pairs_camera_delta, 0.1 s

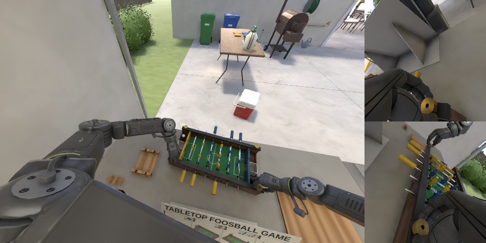R 367 315 580, 0 66 75, -79 -46 40, 20, tips 11 21 105, 20 55 106, 4 53 105, -9 36 47, -18 35 43. L -56 204 681, 0 67 74, -34 -70 63, 20, tips 11 -21 105, 21 -54 105, 5 -54 106, -8 -35 47, -18 -35 43. Base. Camera 747, 0 -66 -75

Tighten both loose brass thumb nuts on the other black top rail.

R: position x=-2 y=+0 z=-2 rotation rx=-0.1 ry=-7.9 rz=-9.2 grip=+2 thumb thumb_x=+1 thumb_y=-1 thumb_z=+0 index index_x=+0 index_y=+2 index_z=+0 middle middle_x=+0 middle_y=+2 middle_z=+0 ring ring_x=+0 ring_y=+0 ring_z=+0 little little_x=+0 little_y=+0 little_z=+0 | L: position x=-1 y=-2 z=-2 rotation rx=+0.4 ry=-9.1 rz=-10.2 grip=+3 thumb thumb_x=+1 thumb_y=+1 thumb_z=+0 index index_x=+0 index_y=-2 index_z=+0 middle middle_x=+0 middle_y=-2 middle_z=+0 ring ring_x=+0 ring_y=+0 ring_z=+0 little little_x=+0 little_y=+0 little_z=+0 | base forward=+0 left=+0 turn_left=+0.0
